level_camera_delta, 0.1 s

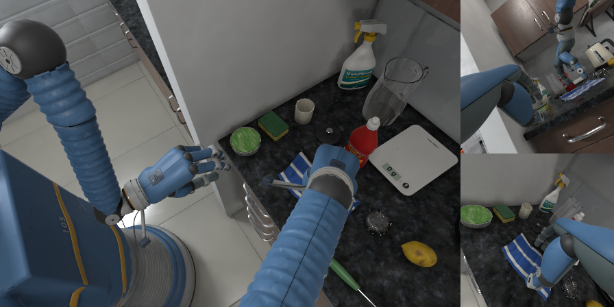R 171 788 319, -1 100 0, 50 0 87, 100, tips 26 12 198, 42 138 200, 11 138 199, -18 65 107. L -120 778 373, 66 64 40, -55 77 -33, 34, tips 26 -45 198, 42 -105 200, 11 -104 199, -19 -64 106. Camera 865, -9 87 48, 99 10 0

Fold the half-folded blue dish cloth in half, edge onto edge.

R500499497499525499501t500500500i500500500m500500500r500500501 L500500500500500500500t500501500r500499500
